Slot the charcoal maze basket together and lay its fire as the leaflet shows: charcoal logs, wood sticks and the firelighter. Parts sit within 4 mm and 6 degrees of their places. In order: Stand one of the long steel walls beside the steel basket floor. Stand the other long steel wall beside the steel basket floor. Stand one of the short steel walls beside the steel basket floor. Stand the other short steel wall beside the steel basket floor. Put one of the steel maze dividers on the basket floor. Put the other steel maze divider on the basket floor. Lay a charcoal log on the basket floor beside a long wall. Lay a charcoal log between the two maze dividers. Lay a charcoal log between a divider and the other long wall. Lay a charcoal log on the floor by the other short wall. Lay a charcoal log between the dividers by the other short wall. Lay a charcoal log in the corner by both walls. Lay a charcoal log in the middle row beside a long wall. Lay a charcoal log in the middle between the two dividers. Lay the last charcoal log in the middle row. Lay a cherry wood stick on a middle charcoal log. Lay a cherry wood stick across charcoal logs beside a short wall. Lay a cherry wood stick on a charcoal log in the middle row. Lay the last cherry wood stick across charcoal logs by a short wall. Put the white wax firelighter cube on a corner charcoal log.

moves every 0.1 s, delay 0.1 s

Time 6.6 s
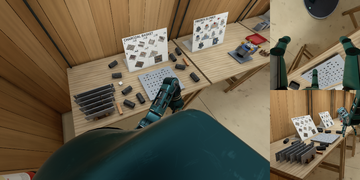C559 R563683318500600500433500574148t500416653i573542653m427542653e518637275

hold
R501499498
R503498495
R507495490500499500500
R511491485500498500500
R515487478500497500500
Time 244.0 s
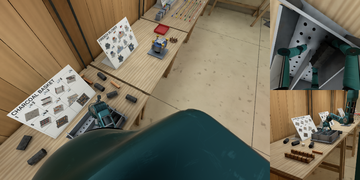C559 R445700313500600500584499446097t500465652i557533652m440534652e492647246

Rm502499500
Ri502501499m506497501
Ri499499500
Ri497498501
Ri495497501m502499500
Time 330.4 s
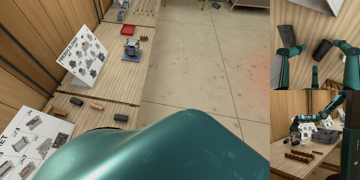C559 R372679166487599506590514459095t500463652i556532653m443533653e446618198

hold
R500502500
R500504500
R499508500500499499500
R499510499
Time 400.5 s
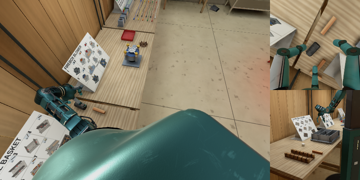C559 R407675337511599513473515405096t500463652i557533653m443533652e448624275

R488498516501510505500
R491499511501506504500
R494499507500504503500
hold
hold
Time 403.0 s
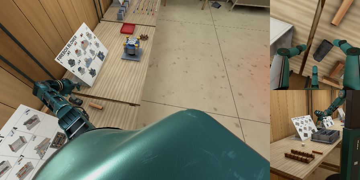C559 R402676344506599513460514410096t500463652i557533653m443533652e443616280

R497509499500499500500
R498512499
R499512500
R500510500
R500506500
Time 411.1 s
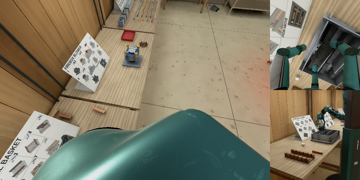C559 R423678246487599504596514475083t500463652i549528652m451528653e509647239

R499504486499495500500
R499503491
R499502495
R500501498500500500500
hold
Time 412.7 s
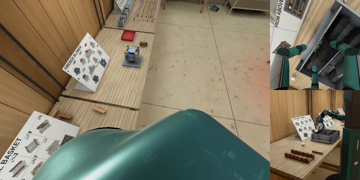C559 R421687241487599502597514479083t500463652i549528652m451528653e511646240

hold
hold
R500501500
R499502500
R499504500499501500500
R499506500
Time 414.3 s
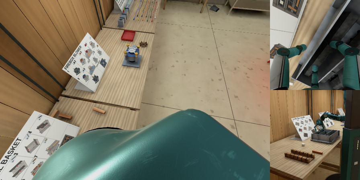C559 R421695241487599502597514478083t500463652i549528652m451528653e512646240

Ri515508498m485508498
Ri515509498m485509498
R500501500i510506498m489506498
Ri504502501m496502500
Ri500500501m500500501
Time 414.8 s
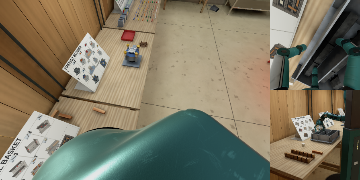C559 R421695241487599502597513478108t500463652i565537651m435538652e512646240

Rm502499501
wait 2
R500496500
R500492500
R500486500
R500481500
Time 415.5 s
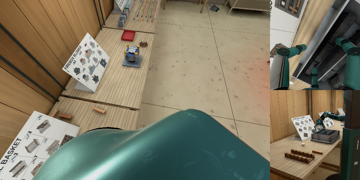C559 R421692241487599502597513478106t500463652i564537652m437537652e511646240

R500479500
R500480500
R500484500
R499489500
R499494500
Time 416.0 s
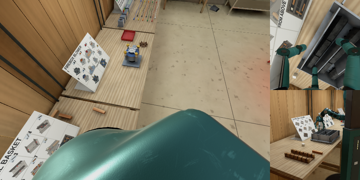C559 R421682241486599502597514478106t500463652i564537652m437537652e509647240

hold
hold
hold
R501500502500501500500
R501500504501503500500
R502500509501506500500
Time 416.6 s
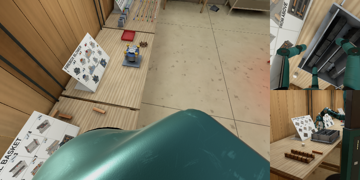C559 R421682242487599502596514476106t500463652i564537652m437537652e509647240

R503500513501509500500
R505501518502512500500
R506501521502514500500
R507500523502516500500
R506500524503516500500
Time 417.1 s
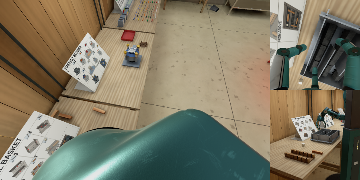C559 R424682251488599508589514456106t500463652i564537652m437537652e510647239

R506500524503516500500
R506500525503516500500
R506500525503517500500
R506501524503517500500
R506501524503516500500
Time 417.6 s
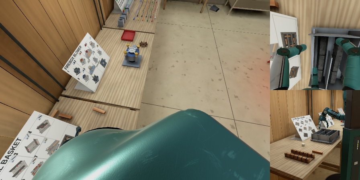C559 R427682264491598515572517433106t500463652i564537652m437537652e509647238

R506500524503516500500
R507500525503516500500
R506500524502516500500
R506500524502517500500
R506500524503517500500
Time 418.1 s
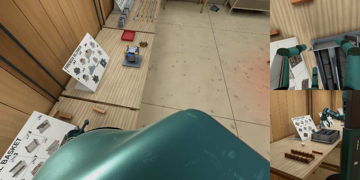C559 R431682277496598521549520415106t500463652i564537652m437537652e504647237

R506500525503516499500
R506499525503516499500
R506500525503517500500
R506500524503516500500
R505501526503516500500
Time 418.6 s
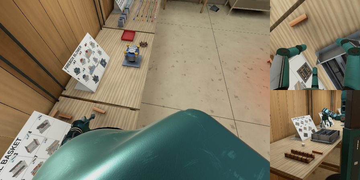C559 R435682290503597525522524406106t500463652i564537652m437537652e497648239

R505501528502516500500
R505503533502516501500
R504504537503515502500
R503506542503515502500
R503507544502514502500
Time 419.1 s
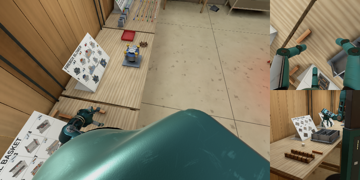C559 R437684308509596527494528404106t500463652i564537652m437537652e487647244

R503508546502514503500
R503509545503514503500
R503512541503512503500
R503514534502510502500
R502518525502507502500
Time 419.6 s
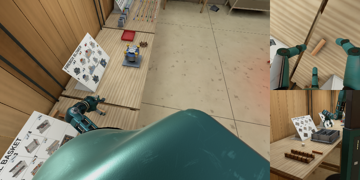C559 R439690330511595528471530409106t500463652i564537652m437537652e478644255

R501521517501504501500
R501521509501502500500
R501517504
R500512501
R500507501
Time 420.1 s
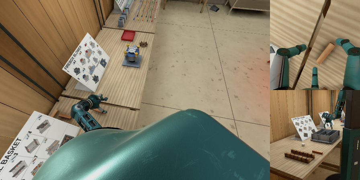C559 R440700335511595529467531411106t500463652i564537652m437537652e475643258

hold
R500501500
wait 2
R499501499
R499503499
R497505499500499500500
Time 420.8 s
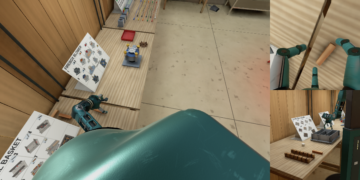C559 R439701335511595529467531411106t500463652i564537652m437537652e475643258

R496506499
R496508499500499501500
R497510500
R500511500
R500510500
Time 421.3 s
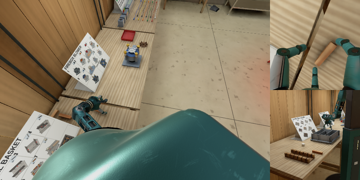C559 R438705335510595529468530410106t500463652i564537652m437537652e474643259

R500508500
R500505500
hold
R501501499
hold
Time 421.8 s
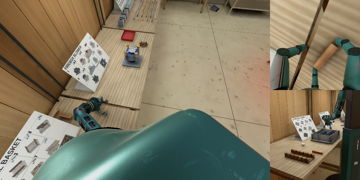C559 R438708335510595529468531410106t500463652i564537652m437537652e474642259

hold
Ri492495501m507496501
hold
Rm507496500
Ri497498500
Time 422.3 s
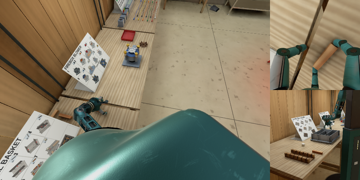C559 R438708335510595529468531410096t500463652i557533653m442533653e474643259

Ri496498500m504497499
Ri494497499m505497499
Ri494496499m506496499
Ri492496500m508495500
Ri492495501m510495501
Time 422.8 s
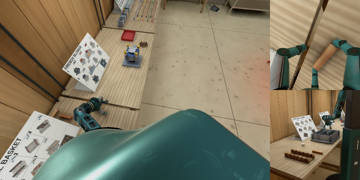C559 R438708335510595529468531410095t500463653i556532652m444533651e474643259

Ri491495501m511494502
hold
hold
R500499500
R500498500
R500496500
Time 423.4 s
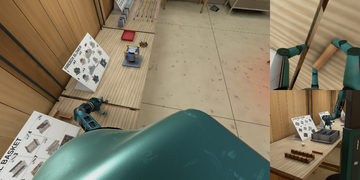C559 R438708335510595529468531410094t500463653i556533652m445532653e474643259

R500494500
R500489499
R500483497
R499476495
R499472493
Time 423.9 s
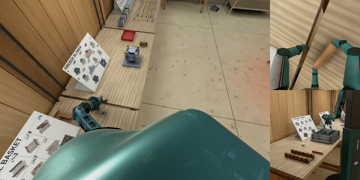C559 R438702334510595529468531410094t500463653i557533652m445532653e475643257

R500469491
R500467490
R499469487500498499500
R498474483500496499500
R499482476500493500500
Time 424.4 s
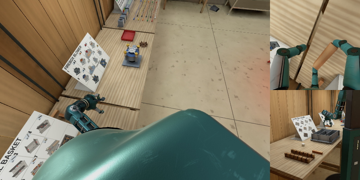C559 R438686328510595529470531410094t500463653i557533652m445532653e478645253

R499488470500489500500
R500494464499486500500
R500497461499484500500
R500499460500484500500
R499499460500483500500
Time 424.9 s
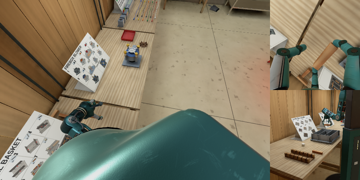C559 R437681311503595531491531405094t500463653i557533652m445532653e490648242

R498499459499483500500
R498499459499483500500
R499499459500484500500
R499499459500484500500
R499499459499483500500
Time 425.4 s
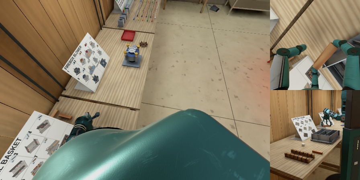C559 R436680289494595531520531407094t500463652i556533652m445532653e505647236

R499499460499483500500
R499499460499483500500
R499499460499484500500
R498499459499484500500
R499500460499483500500
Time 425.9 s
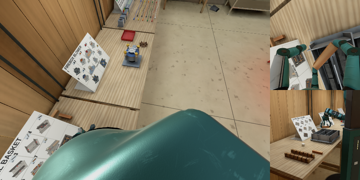C559 R435680268485595528547531417094t500463653i556533652m445532653e516645241

R501500462499483500500
R504500466499483500500
R509500472499484500500
R513501477499484500500
R517501482499483500500
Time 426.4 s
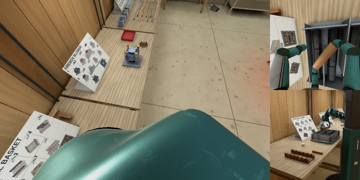C559 R437679250478595522569531435094t500463653i556533652m445532653e524642251

R519502484499483500500
R520503485499483500500
R521503485499483500500
R521502486500483500500
R520502486500484500500
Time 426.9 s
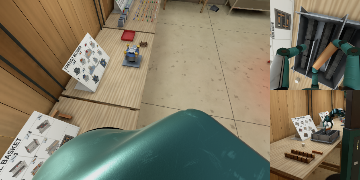C559 R447681242472595514586531459094t500463653i556533652m445532653e532635267

R519503486499486499500
R519504487499488499500
R517504489500491499500
R513504492500494500500
R508503494
